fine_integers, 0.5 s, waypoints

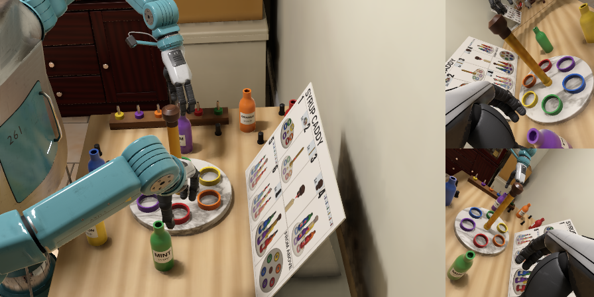R 510 -145 247, 0 0 -100, 11 99 0, 59, tips 15 10 124, 21 84 125, 4 84 125. L 376 297 151, 0 0 -100, -66 75 0, 52, tips 15 -13 125, 24 -81 125, 6 -81 125. Base. Camera 789 -874 1026, -20 74 -64, 97 23 -4
50978,-14543,24663,-1786,-31354,-22,5932,1525,957,12411,2106,8373,12540,406,8406,12509,37570,29690,15094,11101,-29373,-40,5246,1513,-1346,12458,2398,-8094,12538,632,-8090,12546,0,0,0

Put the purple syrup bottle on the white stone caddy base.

50981,-14551,24652,-1784,-31354,-22,5976,1508,1013,12407,2103,8394,12540,408,8388,12514,37655,29734,14421,11199,-29335,-23,4583,1514,-1955,12377,2398,-7794,12538,632,-7790,12446,11,1,0
